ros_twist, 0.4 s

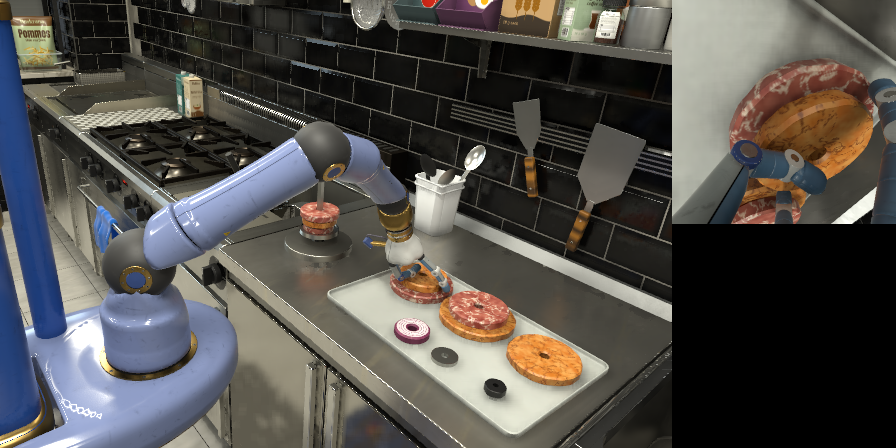R 683 -39 28, 35 -5 -93, 93 -12 36, 115, tips 0 25 107, 74 43 145, -74 43 145. Base. Camera -184 -760 673, 59 69 -41, 78 -63 6

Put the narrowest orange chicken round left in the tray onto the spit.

twist: {linear: {x: -0.001, y: 0.001, z: -0.002}, angular: {x: 0.00, y: 0.00, z: 0.00}}
gripper: {position: 0.111}
thumb: {thumb_x: 0.000, thumb_y: -0.009, thumb_z: 0.003}
index: {index_x: -0.008, index_y: -0.005, index_z: 0.001}
middle: {middle_x: 0.009, middle_y: -0.005, middle_z: 0.002}
cmd_vel: {linear: {x: 0.000, y: 0.000}, angular: {z: 0.000}}
